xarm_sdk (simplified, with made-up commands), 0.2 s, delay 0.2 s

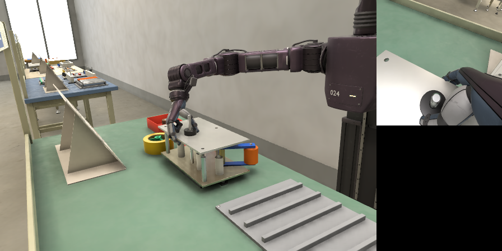R 572 -208 123, -35 40 -85, 93 6 -36, 53, tips 18 8 104, 18 80 104, 4 67 102, -8 36 46, -18 35 42. Base. Camera 968 615 445, -42 -86 -30, -89 46 -7
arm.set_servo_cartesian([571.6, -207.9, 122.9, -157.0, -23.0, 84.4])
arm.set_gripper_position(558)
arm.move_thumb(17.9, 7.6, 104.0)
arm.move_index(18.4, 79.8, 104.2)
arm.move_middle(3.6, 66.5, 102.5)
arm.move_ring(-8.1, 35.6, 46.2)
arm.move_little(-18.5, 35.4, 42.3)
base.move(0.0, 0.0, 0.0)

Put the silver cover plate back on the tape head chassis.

arm.set_servo_cartesian([570.6, -207.9, 114.8, -156.5, -22.9, 84.2])
arm.set_gripper_position(397)
arm.move_thumb(22.0, 60.1, 81.1)
arm.move_index(17.2, 47.2, 102.4)
arm.move_middle(4.3, 49.2, 98.5)
arm.move_ring(-8.2, 36.0, 46.8)
arm.move_little(-18.2, 35.4, 42.3)
base.move(0.1, 0.0, 0.0)
